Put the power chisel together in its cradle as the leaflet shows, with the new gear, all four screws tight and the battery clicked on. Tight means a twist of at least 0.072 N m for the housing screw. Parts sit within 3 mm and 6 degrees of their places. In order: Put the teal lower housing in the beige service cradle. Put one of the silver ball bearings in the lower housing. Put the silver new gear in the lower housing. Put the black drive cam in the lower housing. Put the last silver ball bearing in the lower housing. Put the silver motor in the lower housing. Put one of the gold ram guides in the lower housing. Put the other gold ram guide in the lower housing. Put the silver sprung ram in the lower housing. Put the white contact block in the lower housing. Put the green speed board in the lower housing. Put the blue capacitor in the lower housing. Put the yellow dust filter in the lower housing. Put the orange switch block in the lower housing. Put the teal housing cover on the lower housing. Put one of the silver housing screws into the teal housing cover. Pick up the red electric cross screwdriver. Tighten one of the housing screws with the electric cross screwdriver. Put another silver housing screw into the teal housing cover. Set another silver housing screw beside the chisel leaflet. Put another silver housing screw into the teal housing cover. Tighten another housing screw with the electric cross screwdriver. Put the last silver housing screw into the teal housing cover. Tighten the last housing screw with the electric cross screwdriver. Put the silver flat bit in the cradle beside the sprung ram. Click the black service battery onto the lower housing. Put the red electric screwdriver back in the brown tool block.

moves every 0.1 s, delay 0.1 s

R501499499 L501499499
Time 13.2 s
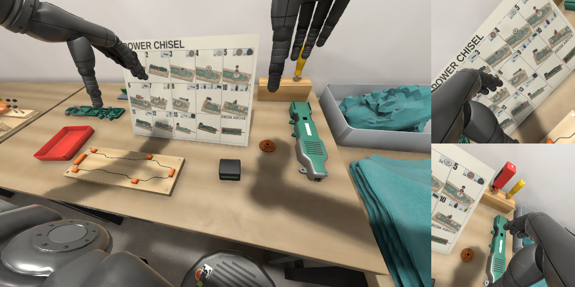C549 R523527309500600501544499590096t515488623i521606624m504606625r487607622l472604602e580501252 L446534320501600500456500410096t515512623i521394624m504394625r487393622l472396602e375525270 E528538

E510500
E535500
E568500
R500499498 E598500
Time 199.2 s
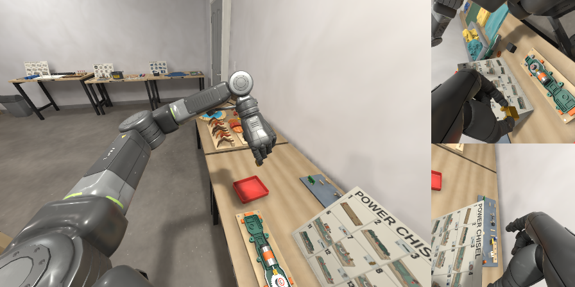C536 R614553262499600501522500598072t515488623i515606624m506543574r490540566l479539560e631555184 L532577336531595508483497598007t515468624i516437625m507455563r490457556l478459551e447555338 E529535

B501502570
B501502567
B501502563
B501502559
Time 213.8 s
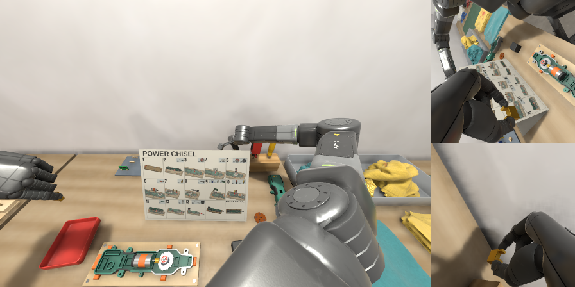C541 R526636398526596511463499593007t515531624i515563625m507545563r490543556l478542551e588563332 L406575291502595532401497515007t516469624i516437625m507455563r490457556l478459551e377553211 E457540

R496445487500499500500
R495443489499498500500
R495443492499497500500
R496443494500497500500
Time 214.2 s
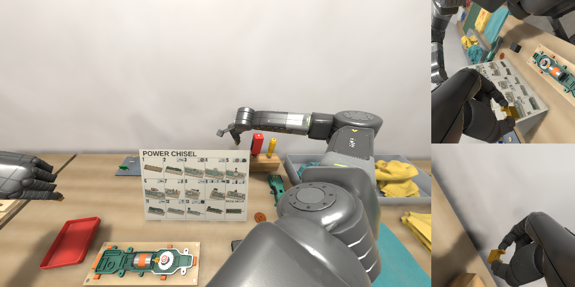C540 R524613394525596511461499592007t515531624i515563625m507545563r490543556l478542551e592557330 L406575291502595532401497515007t516469624i516437625m507455563r490457556l478459551e377553211 E457540

R497442494500497500500
R496442494500497500500
R494442493500496500500
R489445491500495500500
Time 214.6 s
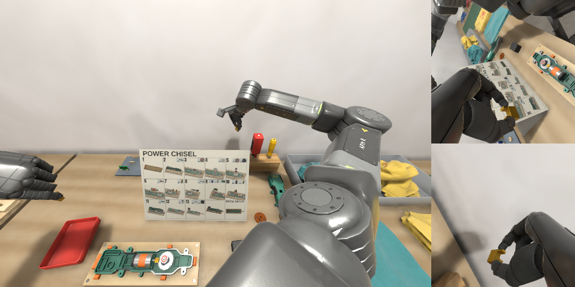C540 R523590392524596513457499590007t515531624i515563625m507545563r490543556l478542551e591556330 L406575291502595532401497515007t516469624i516437625m507455563r490457556l478459551e377553211 E457540

R478453483500493500500
R466463474499490499500
R459471469500488499500
R458475468500488500500e470503520
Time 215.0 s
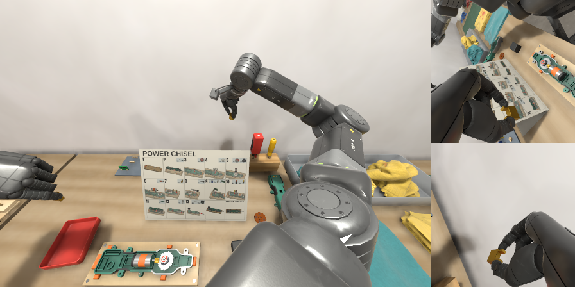C540 R510574383523596516445499583007t515531624i515563625m507545563r490543556l478542551e582559337 L406575291502595532401497515007t516469624i516437625m507455563r490457556l478459551e377553211 E457540

R467482474500490500500
R479489482500493500500
R491495490
hold
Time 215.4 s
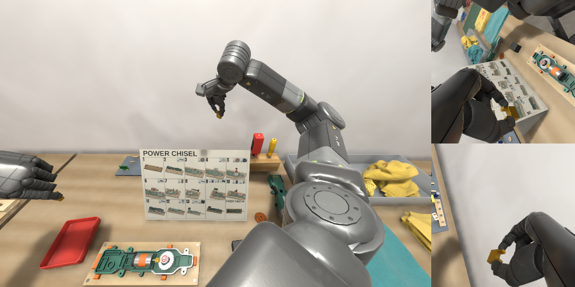C540 R501569375521596519436499577007t515531624i515563625m507545563r490543556l478542551e575558342 L406575291502595532401497515007t516469624i516437625m507455563r490457556l478459551e377553211 E457540

hold
R500499499
hold
hold
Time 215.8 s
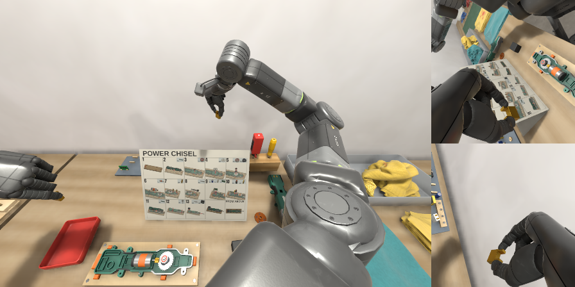C540 R501569375521596518436499577007t515531624i515563625m507545563r490543556l478542551e574559342 L406575291502595532401497515007t516469624i516437625m507455563r490457556l478459551e377553211 E457540

R499499498
hold
Rt502512497
hold
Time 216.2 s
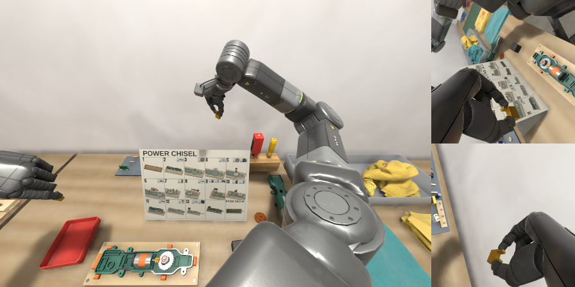C540 R501569375521596518436499577007t515531624i515563625m507545563r490543556l478542551e574559342 L406575291502595532401497515007t516469624i516437625m507455563r490457556l478459551e377553211 E457540

hold
B500501498
B498503493
B496506486
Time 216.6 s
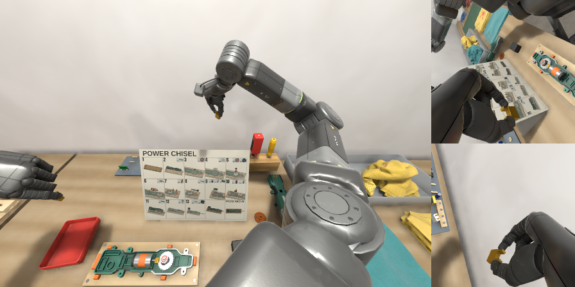C541 R501569375521596518436499577007t516531624i515563625m507545563r490543556l478542551e574559341 L406575291502595532401497515007t516469624i516437625m507455563r490457556l478459551e377553211 E457540

B495510478
B493514470
B491517463
B490520455
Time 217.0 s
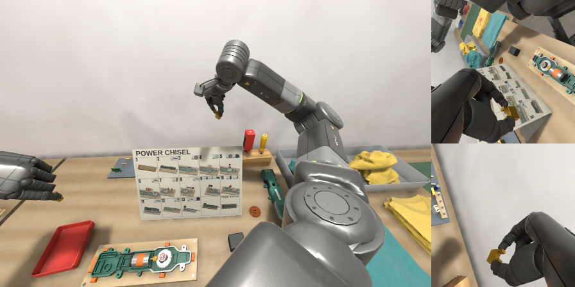C541 R500569375521596518436499577007t516531624i515563625m507545563r490543556l478542551e574559341 L406575291502595532401497515007t516469624i516437625m507455563r490457556l478459551e377553210 E457540

B489523449
B487525443
B486528438
B485531432
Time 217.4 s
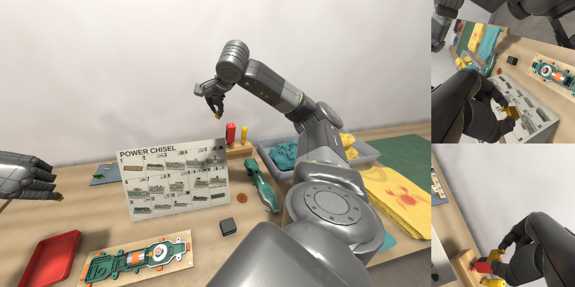C541 R500569375521596518436499577007t516531624i515563625m507545563r490543556l478542551e571559345 L406575291502595532401497515007t516469624i516438625m507455563r490457556l478459551e378553209 E457540

B484533427
B483534424
B483536421
B483538418
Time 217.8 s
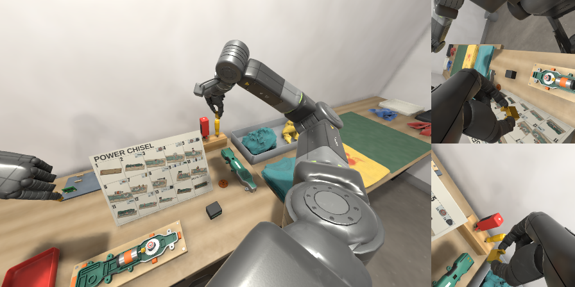C541 R500569375521596518436499577007t516531624i515563625m507545563r490543556l478542551e571559346 L406575291502595532401497515007t516469624i516438625m507455563r490457556l478459551e378553209 E457540

B482538416
B482538416
Lt500489497i502513496 B482539414
B482539414
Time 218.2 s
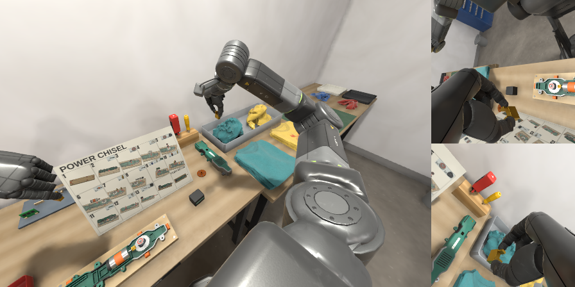C540 R500569375521596518436499577007t516531624i515563625m507545563r490543556l478542551e574559342 L406575291502595532401497515007t516469624i516438625m507455563r490457556l478459551e377553211 E457540

B482539415
B483538419
B483537419
B483535423
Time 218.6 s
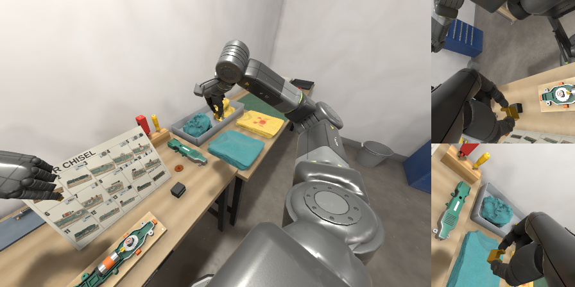C540 R500569375521596518436499577007t516532624i515563625m507545563r490543556l478542551e571559346 L406575291502595532401497515007t515469624i516438625m507455563r490457556l478459551e378553210 E457540

B484533426
B485531431
B486529437
B487527441
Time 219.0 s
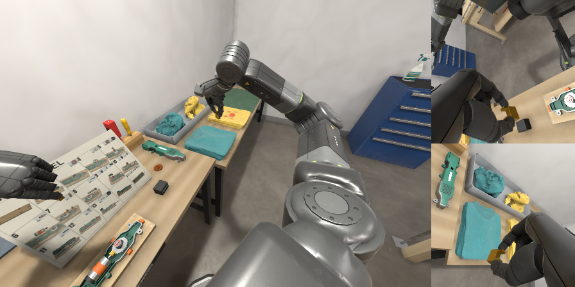C540 R500569375521596518436499577007t516532624i515563625m507545563r490543556l478542551e574559342 L406575291502595532401497515007t515469624i516438625m507455563r490457556l478459551e377553212 E457540

Rt500512496 B488523448
B489520454
B491517461
B493514468
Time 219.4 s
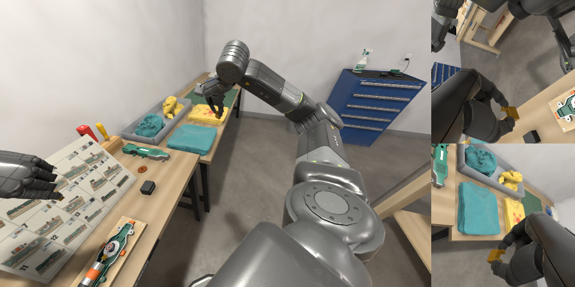C540 R500569375521596518436499577007t515532624i515563625m507545563r490543556l478542551e574559342 L406575291502595532401497515007t515469624i516438625m507455563r490457556l478459551e377553212 E457540

B494511476
Lt502488497 B496508484
B498504491
hold
